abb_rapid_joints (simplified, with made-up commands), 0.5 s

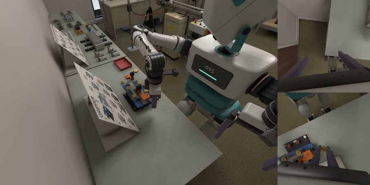R joints 111 25 -93 99 110 -93 -71, 417 -71 105, -1 0 -100, 56 83 -1, 23. L joints 136 62 -100 112 -58 110 -113, 346 293 207, 0 0 -100, 23 -97 0, 128. Torso joints 265. Base. Camera 684 266 651, -32 -60 -73, -85 52 -5
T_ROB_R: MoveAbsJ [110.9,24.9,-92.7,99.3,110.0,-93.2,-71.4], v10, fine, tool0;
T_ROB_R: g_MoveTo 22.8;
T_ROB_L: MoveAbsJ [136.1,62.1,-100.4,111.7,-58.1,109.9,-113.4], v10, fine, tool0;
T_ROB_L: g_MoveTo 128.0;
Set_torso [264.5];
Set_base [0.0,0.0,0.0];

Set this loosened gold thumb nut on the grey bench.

T_ROB_R: MoveAbsJ [108.6,19.2,-99.2,98.4,106.9,-84.9,-11.3], v150, fine, tool0;
T_ROB_R: g_MoveTo 0.0;
T_ROB_L: MoveAbsJ [136.1,62.1,-100.4,111.6,-58.1,109.9,-113.4], v10, fine, tool0;
Set_base [-0.1,0.0,0.0];
